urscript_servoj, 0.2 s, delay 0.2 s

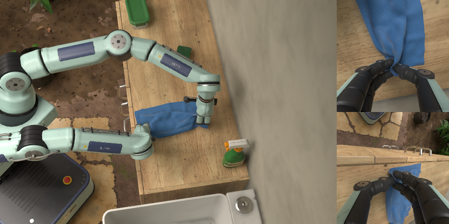R joints -48 93 -25 34 -113 -81 95, 521 403 848, -28 41 -87, -64 59 49, 0, tips 0 -6 173, 15 9 176, -15 8 176. L joints 52 66 62 50 -104 100 -93, 665 608 871, 0 -1 -100, -57 82 -1, 0, tips 0 11 174, 15 -5 175, -15 -6 176. Torso joints 532. Camera 1002 -119 2509, -25 36 -90, 81 59 1
servoj([-0.8335, 1.6187, -0.4286, 0.6018, -1.9778, -1.4050, 1.6585]) # right
rq_move(255) # right
set_thumb([0.000, -0.006, 0.173]) # right
set_index([0.015, 0.009, 0.176]) # right
set_middle([-0.015, 0.008, 0.176]) # right
servoj([0.9013, 1.1561, 1.0794, 0.8718, -1.8135, 1.7444, -1.6250]) # left
rq_move(255) # left
set_thumb([0.000, 0.011, 0.174]) # left
set_index([0.015, -0.005, 0.175]) # left
set_middle([-0.015, -0.006, 0.176]) # left
set_torso([0.532])

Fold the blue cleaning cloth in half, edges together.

servoj([-0.8324, 1.6212, -0.4285, 0.6006, -1.9776, -1.4036, 1.6566]) # right
set_thumb([0.000, 0.014, 0.162]) # right
set_index([0.015, -0.010, 0.167]) # right
set_middle([-0.015, -0.009, 0.168]) # right
servoj([0.9622, 1.1473, 1.1252, 0.9132, -1.8439, 1.7526, -1.5748]) # left
set_thumb([0.000, -0.011, 0.162]) # left
set_index([0.015, 0.011, 0.167]) # left
set_middle([-0.015, 0.012, 0.168]) # left
set_torso([0.534])
